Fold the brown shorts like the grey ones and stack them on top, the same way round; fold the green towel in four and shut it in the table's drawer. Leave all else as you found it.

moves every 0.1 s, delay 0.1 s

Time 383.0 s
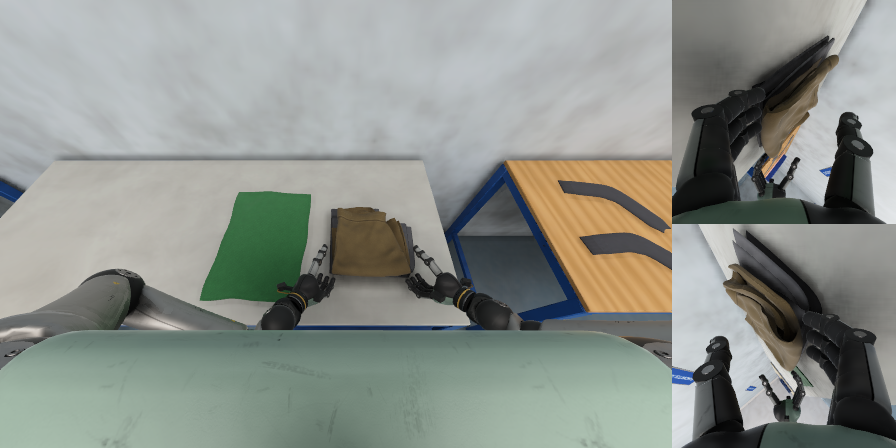C558 R566667312449553568503580440094t500422644i523530647m500534647r477535647e643567251 L491667312543553573497420560094t500577645i523470647m500466647r477466647e392605277 E500558

R507493488 L490493489
R507491489t500501500 L491491490
R507489490 L490489491e488497486
R506488492 L492487492e487497483
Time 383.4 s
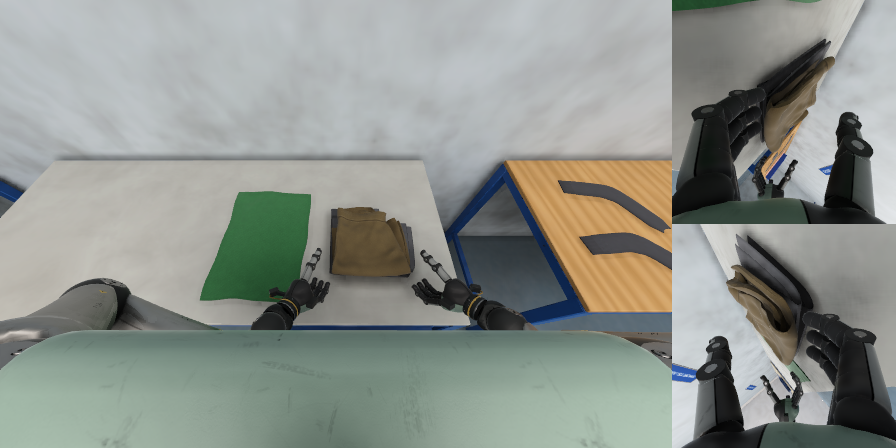C558 R569664307449553568503580440093t500423645i523530647m500534647r477535647e644562246 L487664308543553573497420560094t500577645i523470647m500466647r477466647e387604273 E500558

R505487493 L492487493
R503488494t500499500 L493488495
R502491495 L495491496
hold
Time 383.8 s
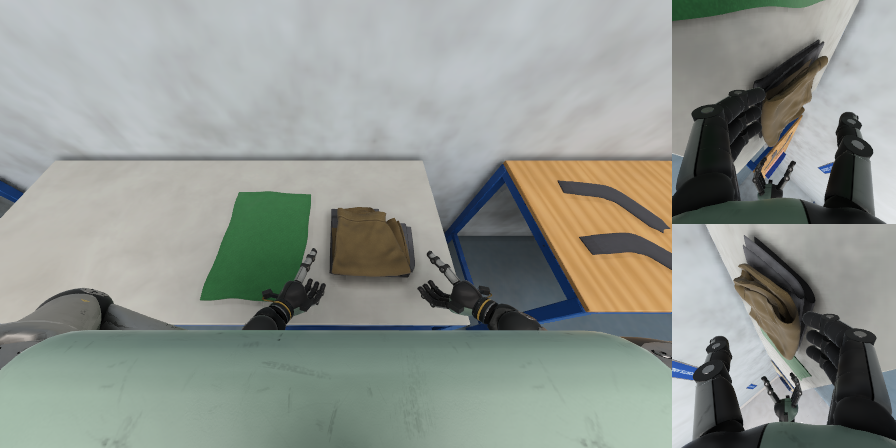C558 R571660305449553568503580440094t500422644i523530647m500534647r477535647e646557243 L485659306543553573497420560094t500577645i523470647m500466647r477466647e384603269 E500558

R500498499t500501500
L500499499
hold
B499501500
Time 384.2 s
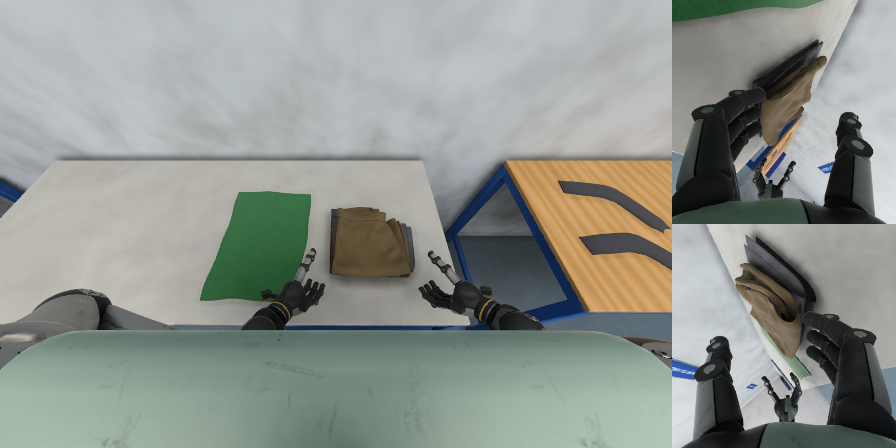C558 R571659305449553568503580440093t500423645i523530647m500534647r477535647e646557242 L485659306543553573497420560094t500577645i523470647m500466647r477466647e384603269 E500558

Rt500499500 B496507500
B491517499
B485526499
B479535499
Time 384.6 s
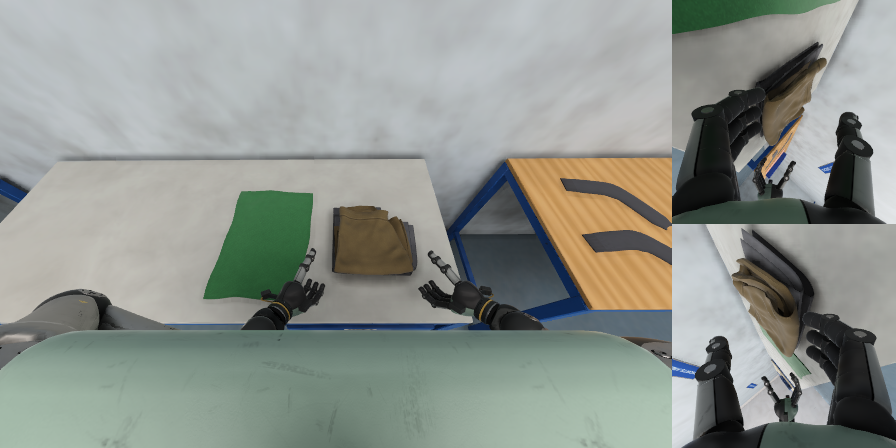C558 R570660304449553568503580440094t500422644i523530647m500534647r477535647e644557241 L484659306543554573497420560094t500577645i523470647m500466647r477466647e381602268 E500558

R496498497t500501500 B475542499
B472548499
B470553499
B468556498
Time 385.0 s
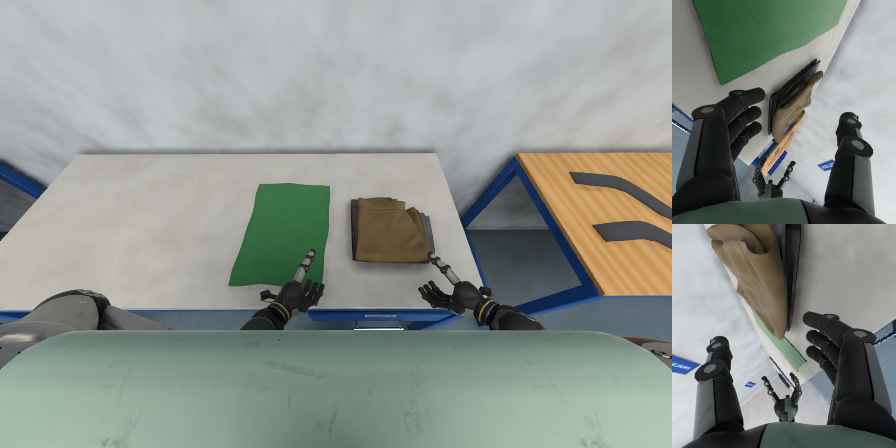C558 R571659305449553568503580440093t500423645i523530647m500534647r477535647e645557242 L484659306543553573497420560094t500577645i523470647m500466647r477466647e383603269 E500558

Rt500499500 B468556498
B468556498
B469554499
Rt500501500 B471549499
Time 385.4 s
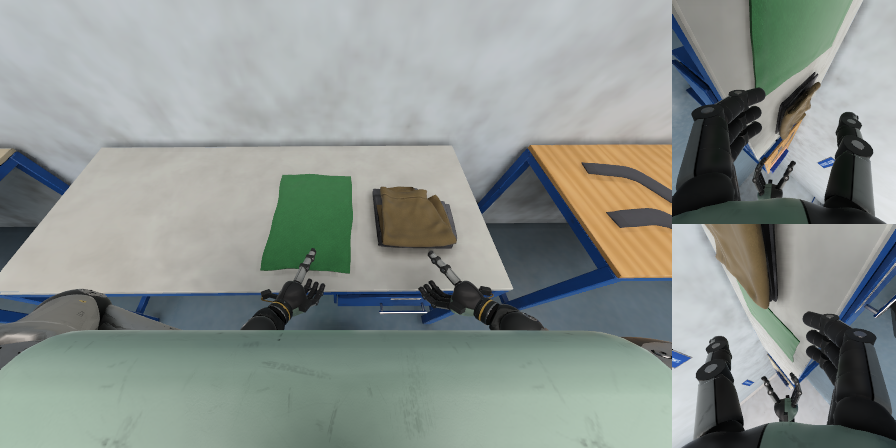C558 R571659305449553568504580440094t500422645i523530647m500534647r477535647e646557243 L485659306543553573497420560094t500577645i523470647m500466647r477466647e384603269 E500558

B474544499
B478538499
B483529499
Rt500499500 B489520499
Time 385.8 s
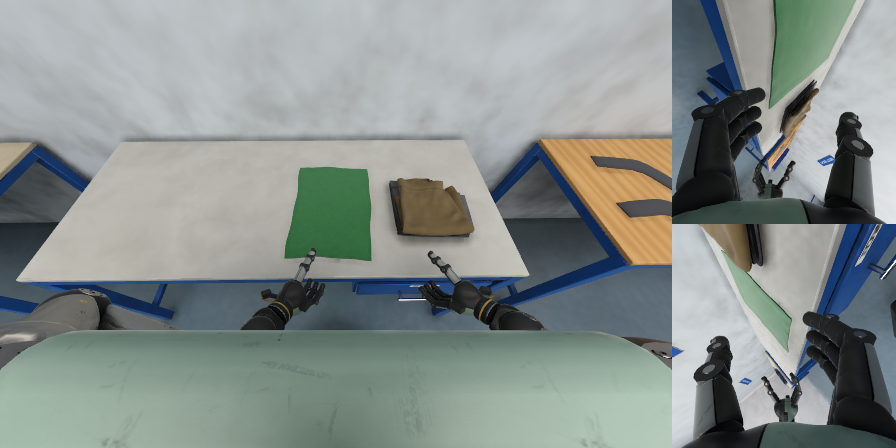C558 R572659305450553568504580440093t500423645i523530647m500534647r477535647e647557243 L485659307543553573497420560094t500577645i523470647m500466647r477466647e385603270 E500558

B494511499
hold
Rt500501500
hold
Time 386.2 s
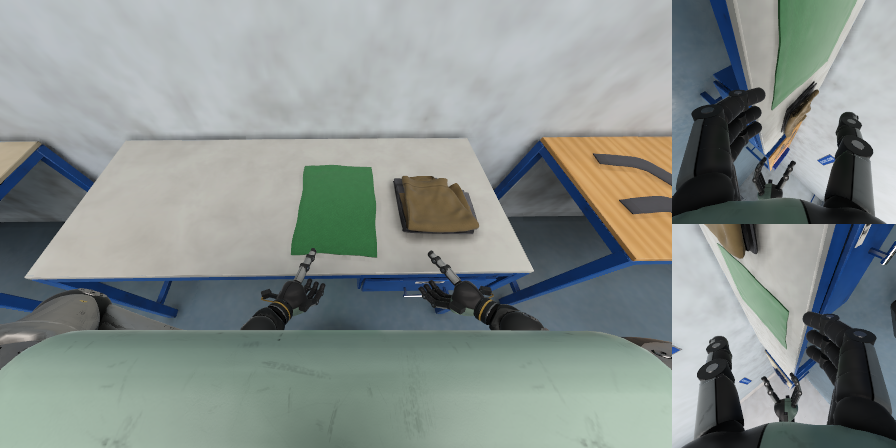C558 R571659305449553568503580440094t500422645i523530647m500534647r477535647e646557243 L485659306543553573497420560094t500577645i523470647m500466647r477466647e384603269 E500558

hold
Rt500499500
hold
hold
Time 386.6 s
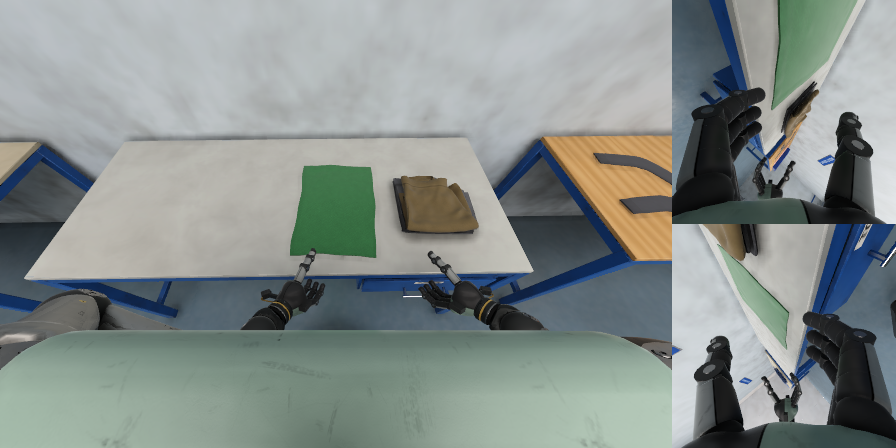C558 R571659305449553568503580440094t500423645i523530647m500534647r477535647e646557243 L485659306543553573497420560094t500577645i523470647m500466647r477466647e384603269 E500558

Rt500501500
Rt500502500
Rt500501500
Li500496501m500498501r500496501
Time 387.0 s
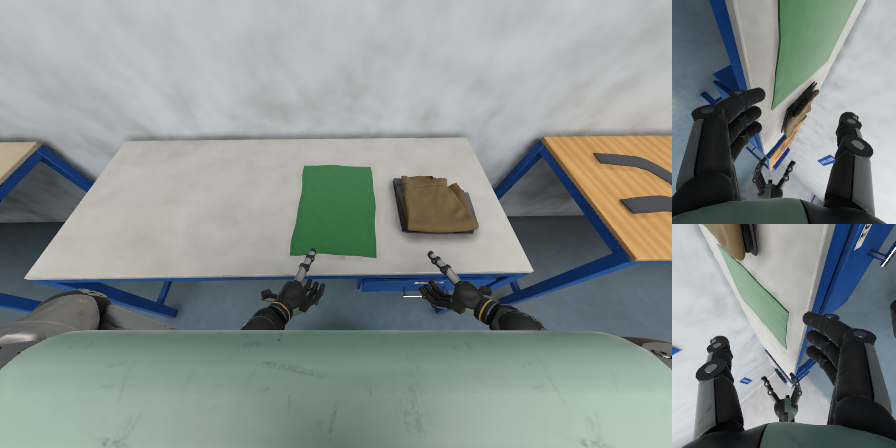C558 R571659305449553568503580440092t500424645i523530647m500534647r477535647e646557243 L485659306543553573497420560094t500577645i523470647m500466647r477466647e384603269 E500558

Rt500499500 Lt500499500i500483502m500489502r500484501
Li500458500m500475502r500455496
Rt500499500 Li500444490m500467500r500450491
Lt500499500i500451485m500471497r500451482
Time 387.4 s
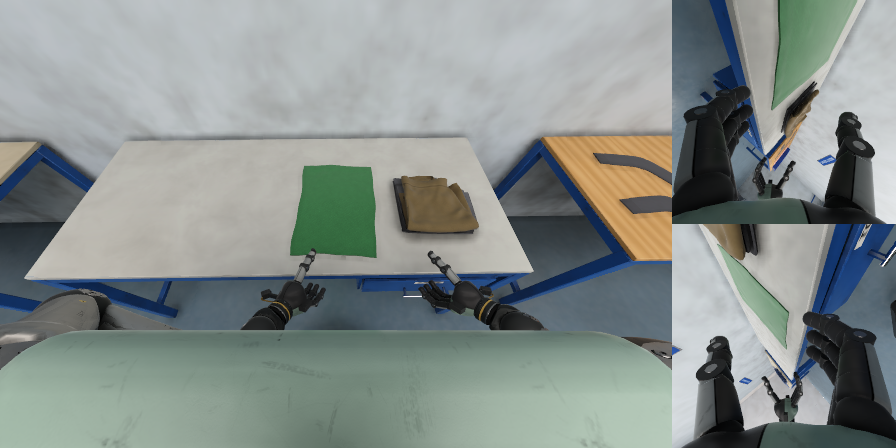C558 R571659305449553568503580440094t500423645i523530647m500534647r477535647e646557243 L485659306543553573497420560115t500576645i523434648m500444650r477429646e384603269 E500558

Rt500501500 Li500470486m500482497r500473487
Li500485490r500486491
Li500491494r500494496
Rt500500499 Li500493495r500495496
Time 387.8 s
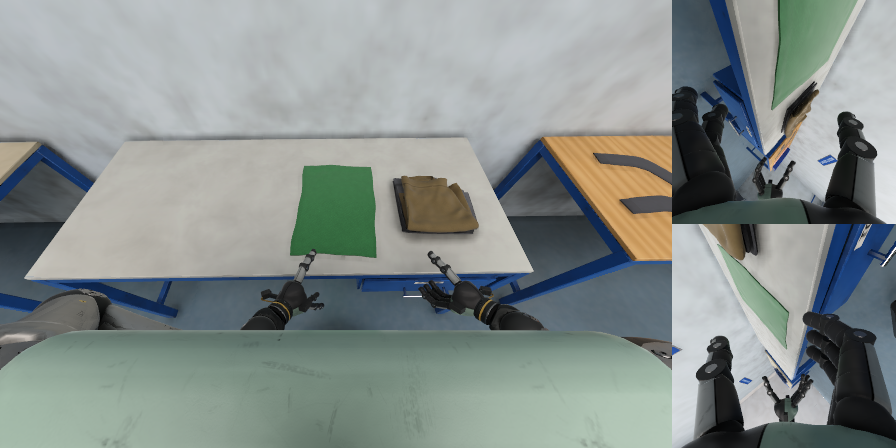C558 R571659305449553568503580440093t500424645i523530647m500534647r477535647e646557243 L485659306543553573497420560126t500575645i523403633m500426646r477401632e384603269 E500558

Ri500504501m500502500r500504501 Li500495496
Rt500499500i500517502m500512502r500516501
Rt500500501i500542500m500526502r500545496 Li500499499
Rt500501500i500556490m500533500r500550491
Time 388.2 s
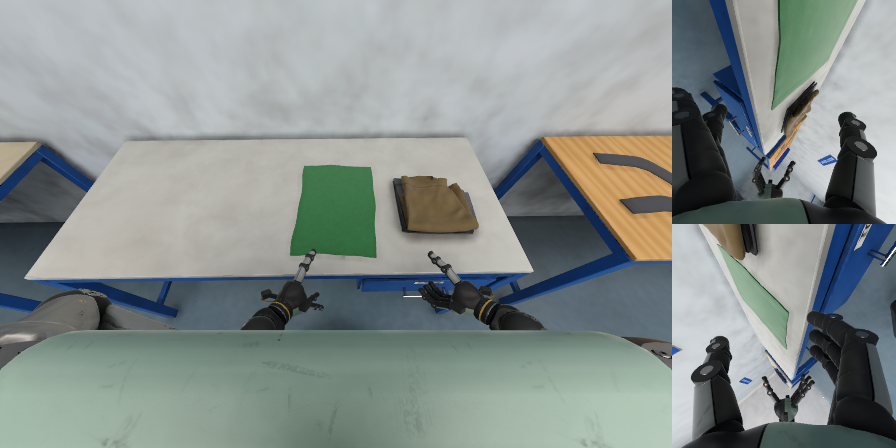C558 R571659305449553568503580440104t500423645i523546650m500545649r477551648e646557243 L485659306543553573497420560126t500576645i523400632m500426646r477397629e384603269 E500558

Ri500549485m500529497r500549482
Rt500501500i500530486m500517497r500526487 Li500497497
Ri500514491r500514491
Ri500510492r500506496
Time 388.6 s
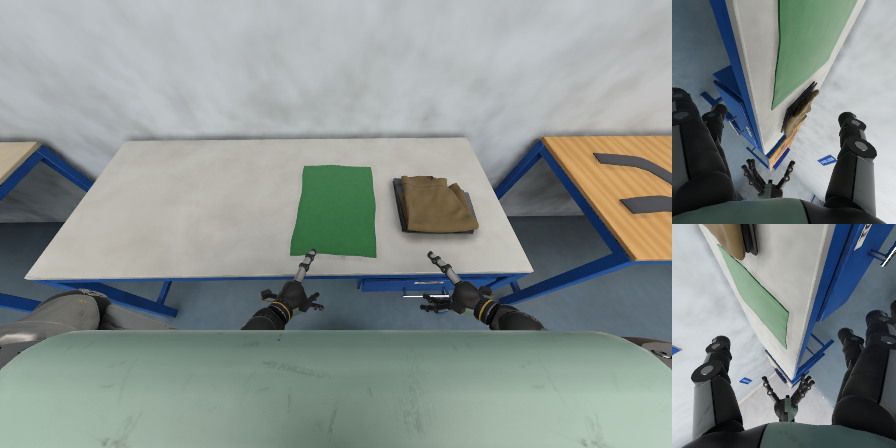C558 R571659305449553568503580440126t500425645i523595635m500573647r477597633e646557243 L485659306543553573497420560126t500576645i523399631m500426646r477397629e384603269 E500558

Ri500508494r500505496 Li500497497
R495498501498501500500t500503500m500496500r500504497 L497498501498500500500t500496500i500498498m500504500
R489495506495502499500t500507500m500493500 L493496506495501500500t500492500m500507500
R483493510493502499500t500510500m500490500 L489494511493501501500t500489500m500510500
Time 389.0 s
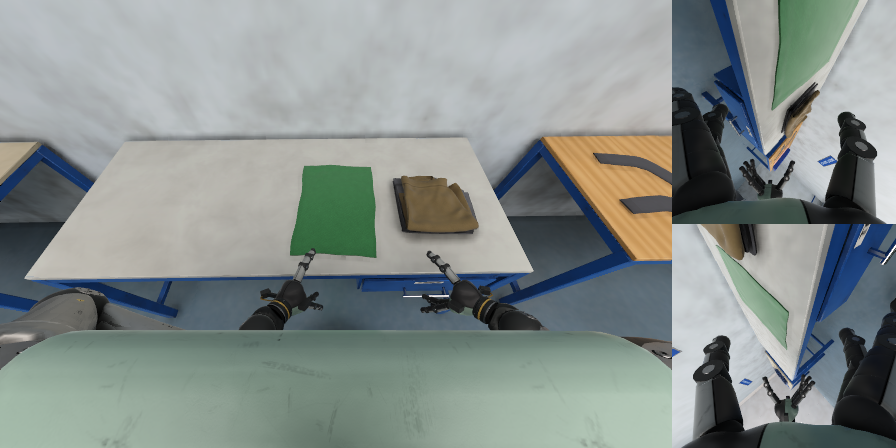C558 R570659306450555567503579438126t500426645i523603629m500571647r477602629e646557243 L484658307543555571497422562126t500574645i523400632m500428647r477397629e383602270 E500558

R479493512491502499500t500511500m500490500 L486494513491501501500t500489500i500497497m500510500
R476493514489503499500t500510500m500490500 L486494514489502501500t500490500m500511500
R476493515488504498500t500508500m500489500 L486494515488502501500t500492500m500511500
R475494516488504498500t500506499m500489499 L486494517488502501500t500494500m500511500e481450516
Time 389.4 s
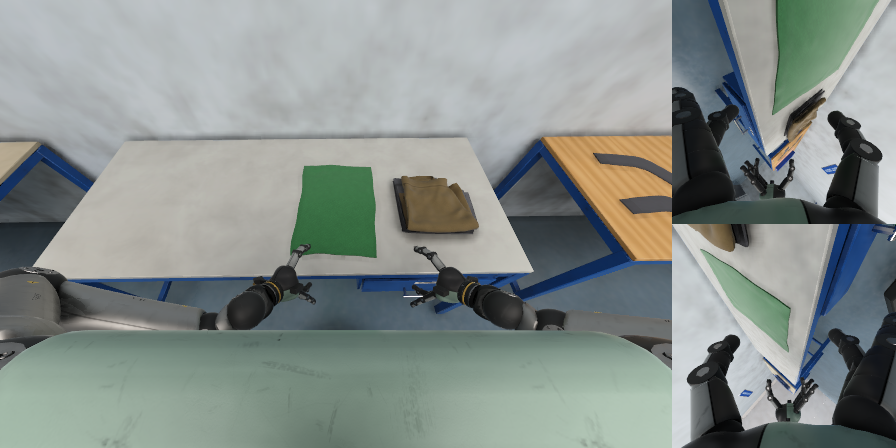C558 R560656312454566559501567426100t500439646i523603629m500557647r477603629e645558247 L478656314543567561500433574100t500560645i523401632m500443647r477397629e373583275 E500558

R475495517487504498500t500506499m500489500 L485495517486503501500t500494500m500511500e488451517
R476495518486504498500t500506499m500489500 L485498518485503501500t500494500m500512500e493457517
R476496520485505498500t500507499m500489500 L485499520484502502500t500493500m500512500e499466518
R476498520485505497500t500508500m500488500 L487499520484501503500t500492500m500512500e506475521
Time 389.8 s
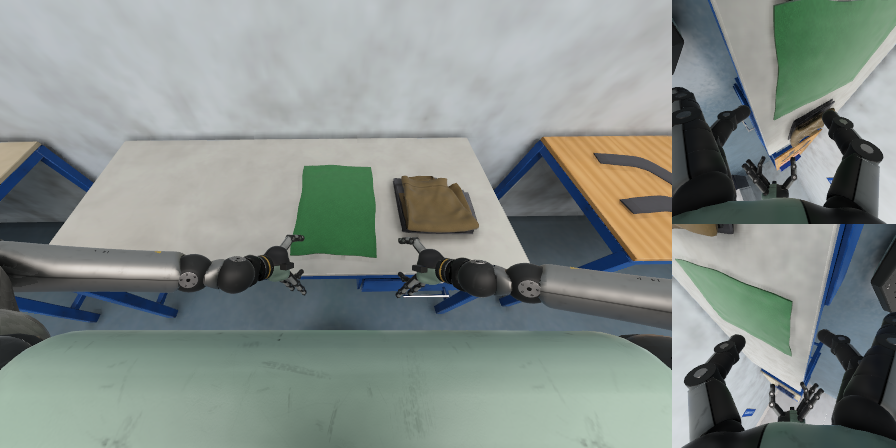C558 R549655320459578547497550413080t500446645i523603629m500544647r477603629e642562260 L472655322544578545503449586080t500554645i523401632m500456647r477397629e369566282 E500558

R478499521485504496500t500509500m500489500 L489500522484500505500t500491500m500511500e514480528
R479501522485503495500t500509500m500495500 L491503524485500506500t500491500m500505500e518483532
R479505524486502495500t500509500m500496500 L493505525486499507500t500491500m500504500
R479508522487501494500t500509500 L495508524487499507500t500491500
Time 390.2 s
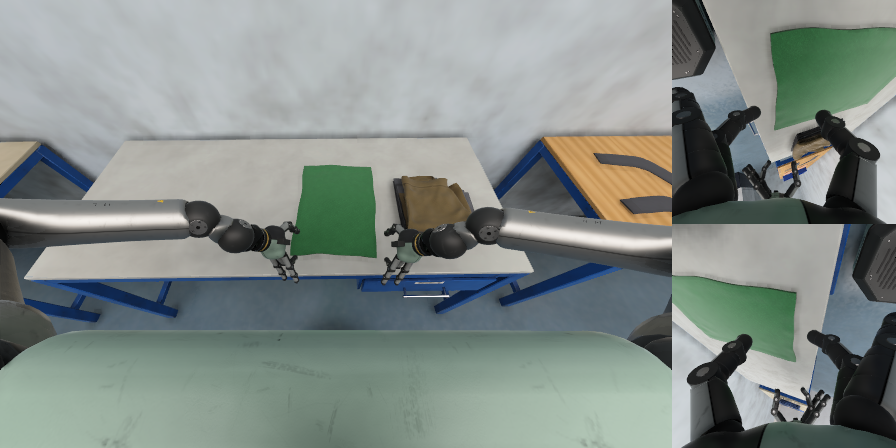C558 R539656330466589530495531405062t500455645i523603629m500535647r477603629e631565283 L468657332537589527505469595062t500545645i523401632m500465647r477397629e376558293 E500558

R481509521487502494500t500509500e461501549 L496509523487499507500t500491500
R485511516487502494500t500505500e463499541 L497511518488499506500t500498499m500505499
R490512511488501495500t500505500 L498511513489499506500t500489498i500499499m500519495r500503502
R493512506490501496500t500502500m500496500 L499512507490499506500t500498500i500496497m500499500r500501500
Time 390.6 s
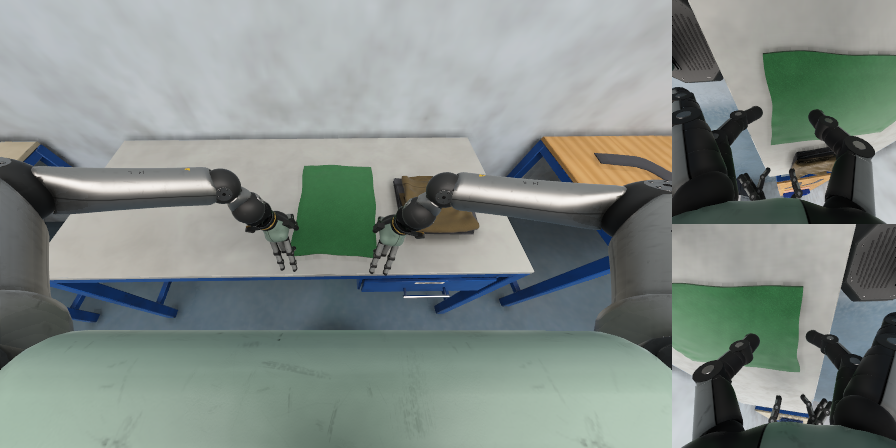C558 R533662337474596513495512401054t500462645i523603629m500533647r477603629e616566300 L466662340528596510506488599048t500538645i523401633m500472646r477398630e387557304 E500558

R497513502492501497500t500507499i500497502m500488498r500498502 L501513502493499504500t500497500m500500501
R500515500494500497500t500502500i500499500m500501500r500499500 L501515499495499503500m500490502r500498498
R501516499496500498500i500501499m500503500 L500516499496500503500
R500516499497500498500r500501499 L500516499497500502500r500499500
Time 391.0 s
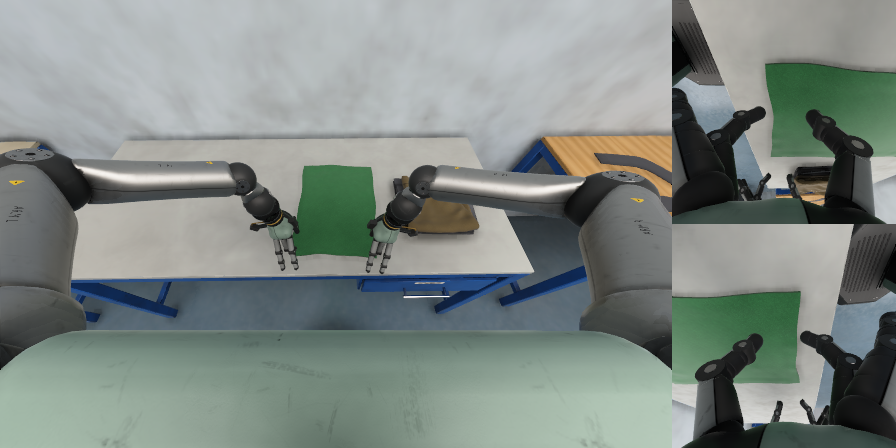C558 R532668338478597503495502400047t500466645i523601630m500530646r477600632e610569305 L466669341522597502505497600049t500535645i523398629m500469646r477398629e393560309 E500558

R500515499498500499500r500504496 L501516499498500501500
R500511500499500499500r500504496 L500511499498500501500
Rr500504496 L500504499
hold
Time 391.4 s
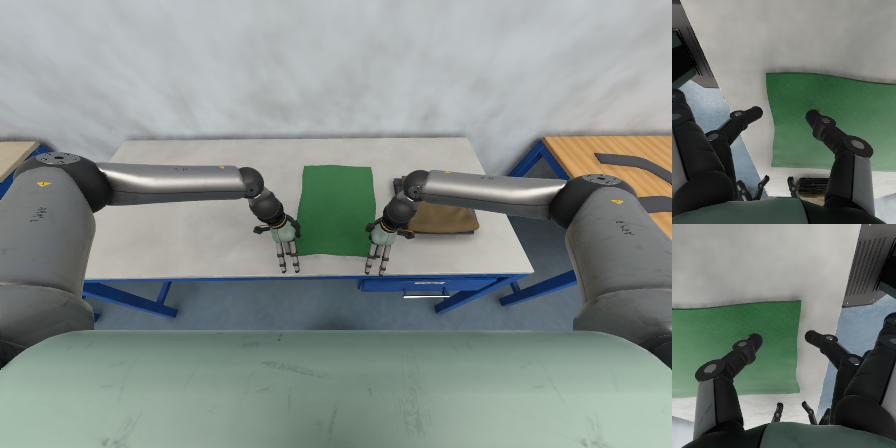C558 R532674338479598501495500400049t500465645i523603629m500532646r477599632e607571306 L466674341521598499505500600050t500535645i523397629m500467646r477397629e396563310 E500558

R500499498 L500499499
hold
R500501499 L500500500
R500503499 L500503500
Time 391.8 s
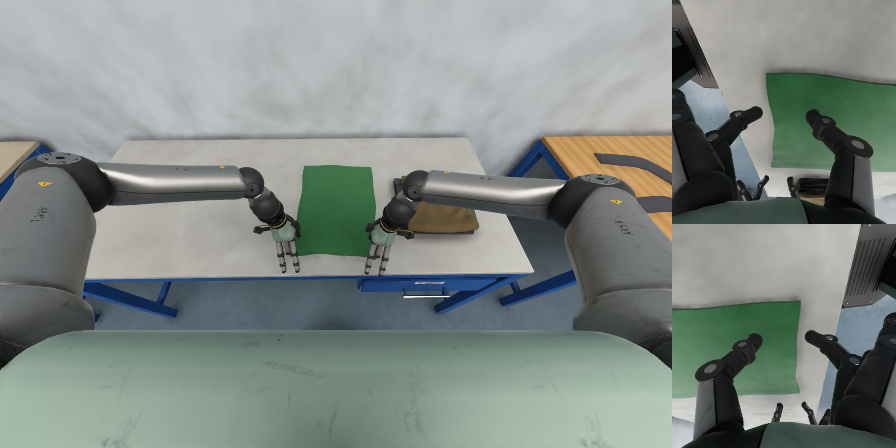C558 R532674338479598501495500400049t500465645i523603629m500532646r477599632e607571306 L466674341521598499505500600050t500535645i523397629m500467646r477397629e396563310 E500558

R500504499 L500505499
R500505499 L500505498
R500505499 L500505499
R500505499 L501505499
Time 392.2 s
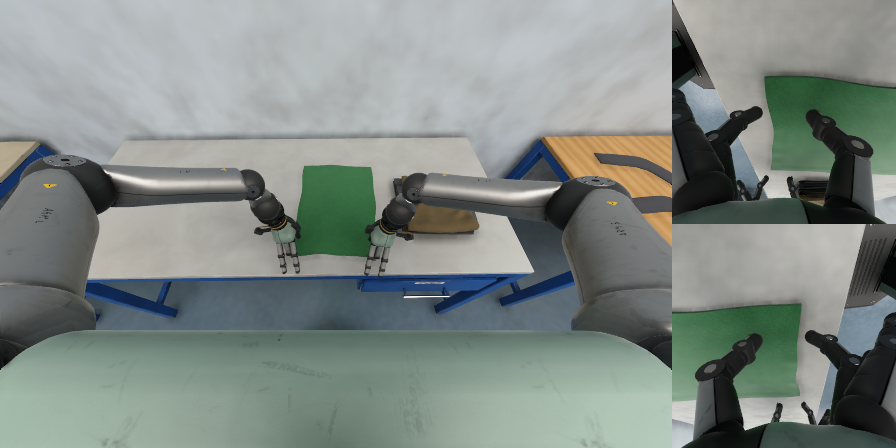C558 R532676338479598501495500400049t500465645i523603629m500532646r477599632e606572306 L466676341521598499505500600050t500535645i523397629m500467646r477397629e397564310 E500558

R501505499 L501505499
R501505499 L500504499
R500505499 L500504499
R499504499 L500505499
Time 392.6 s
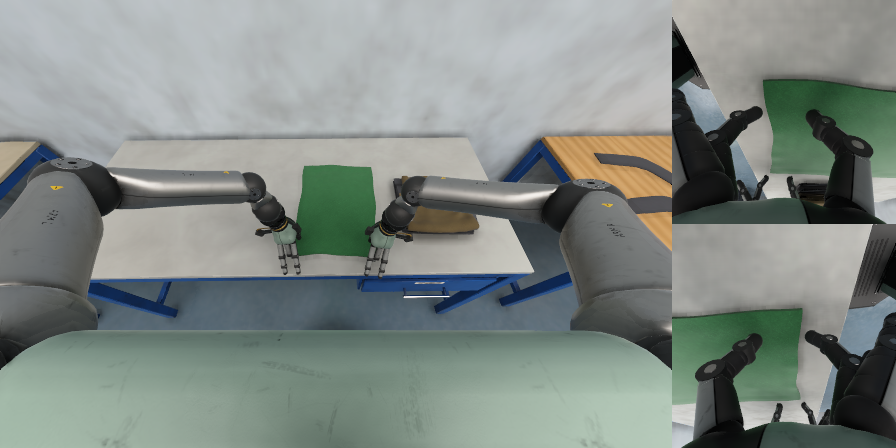C558 R532679338479598501495500400049t500465645i523603629m500532646r477599632e606574306 L466679341521598499505500600050t500535645i523397629m500467646r477397629e398566310 E500558

R500504499 L500505499
R500505499 L500505499
R500505499 L500505499
R500505499 L500505499
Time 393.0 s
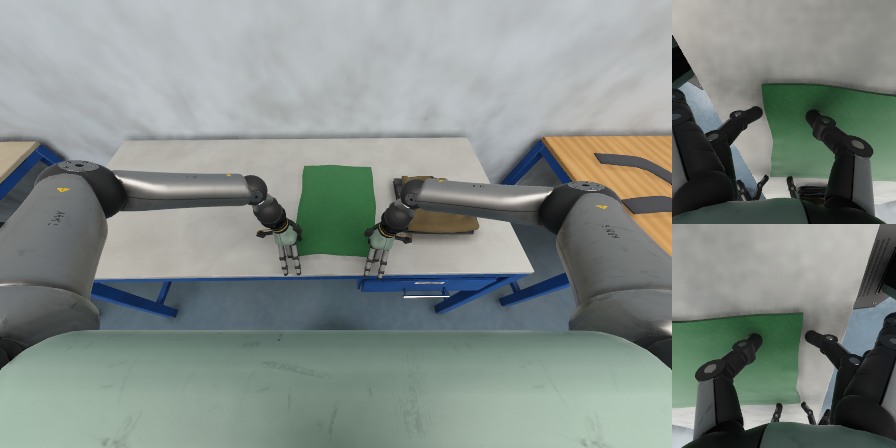C558 R532681338479598501495500400049t500465645i523603629m500532646r477599632e605575305 L466681341521598499505500600050t500535645i523397629m500467646r477397629e399567310 E500558

R500505499 L500504500
R500505499 L500504500
R500499499 L500499499
hold
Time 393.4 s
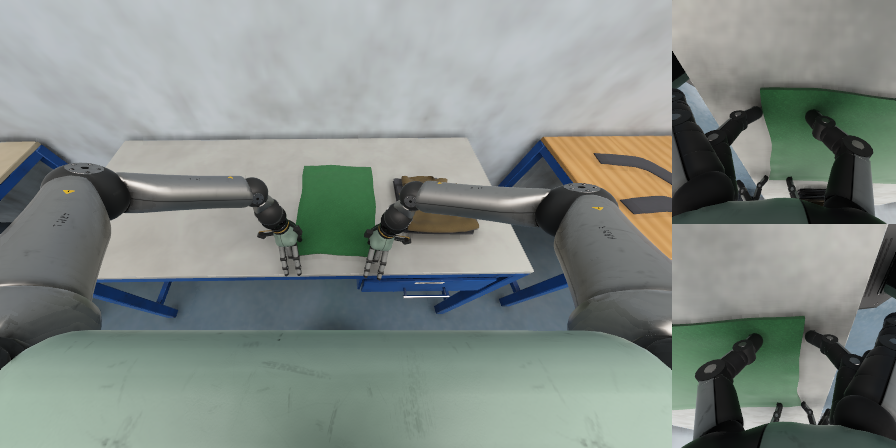C558 R532682338479598502495501400050t500465645i523603629m500533646r477599632e605576306 L466682342521598499505500600050t500535645i523397629m500467646r477397629e399568311 E500558

hold
hold
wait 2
Rt500501500m500499500r500503497 Lt500499500m500501500
Rt500504500m500496500 Lt500496500m500504500
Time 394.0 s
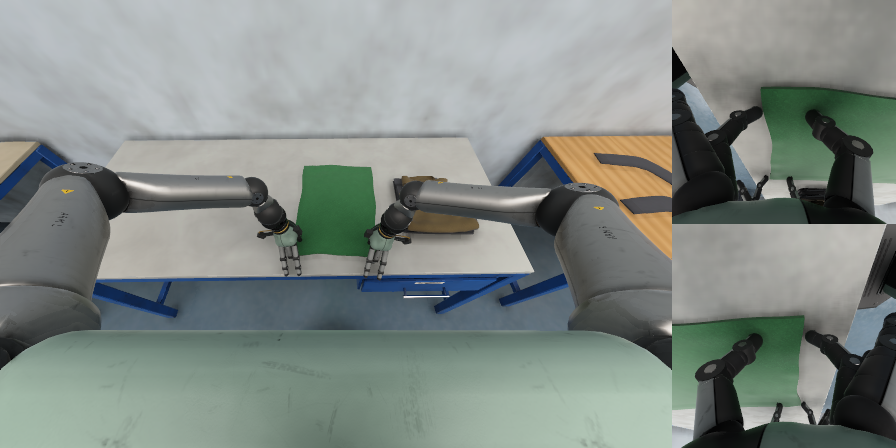C558 R532682338479598502495501400050t500465645i523603629m500533646r477599632e605576305 L466682341521598499505500600050t500535645i523397629m500467646r477397629e399568310 E500558

Rt500505500m500495500 Lt500495500m500505500
Rm500495500 Lm500505500
R500500498499500500500t500505500m500495500 Lt500495500m500505500
Rt500505500m500495500 L499501499t500495500m500505500
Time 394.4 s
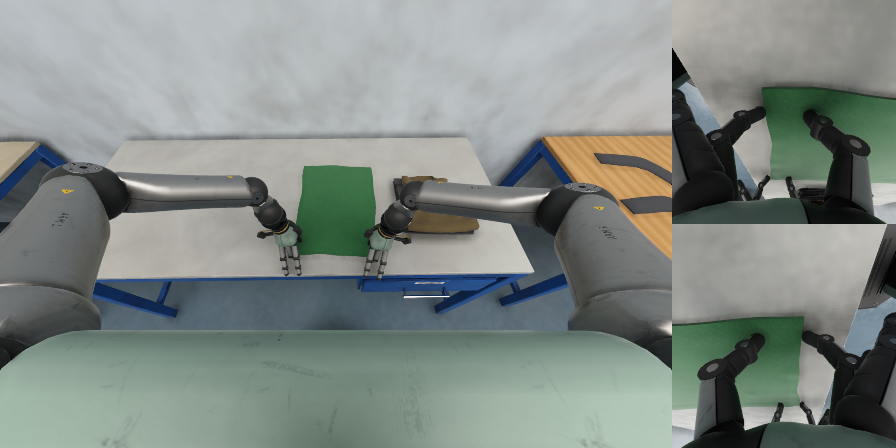C558 R532682338479598501495500400041t500469645i523603629m500527646r477599633e605576305 L466682341521598499505500600041t500531645i523397629m500472646r477397629e399568310 E500558

Rt500505500m500495500 Lt500495500m500505500
R500501499t500505500m500495500 L500501498t500495500m500505500
Rt500505500m500495500 Lt500495500m500505500
Rt500505500m500495500 L500501498t500495500m500505500
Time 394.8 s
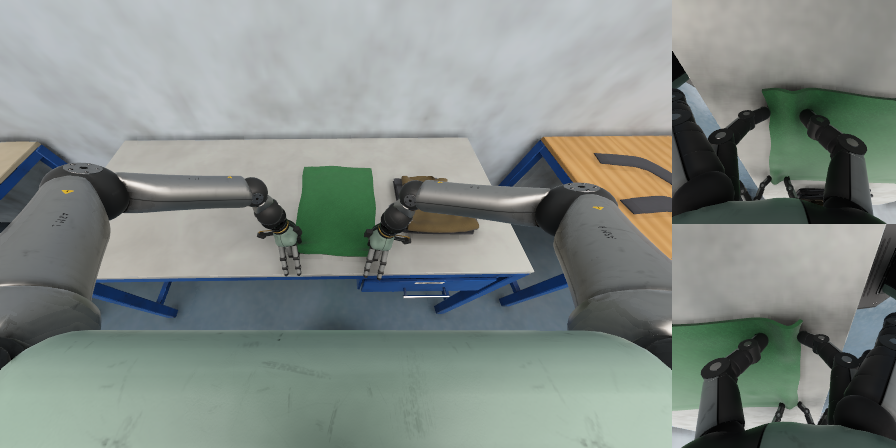C558 R532682338479598501495500400031t500473645i523603629m500522646r477599633e604576306 L466682342521598499505500600031t500527645i523397629m500478647r477397629e399568310 E500558

R501502498t500505500m500495500 Lt500495500m500505500
Rt500505500m500495500 Lt500495500m500505500
R501501498t500505500m500495500 L500502498t500495500m500505500
Rt500505500m500495500 Lt500495500m500506500
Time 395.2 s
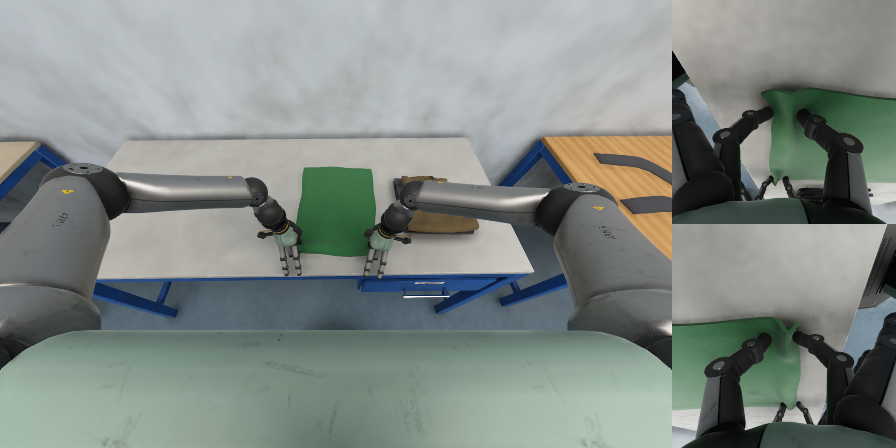C558 R532682338479598501495500400021t500477645i523603629m500516646r477599633e605576306 L466682342521598499505500600024t500523645i523397629m500481647r477397629e399568311 E500558

Rt500505500m500495500 Lt500495500m500506499
R500502499t500505500m500495500 Lt500495500m500507499
Rt500505500m500495500 Lt500495500m500507499
Rt500505500m500495500 L499501498t500495500
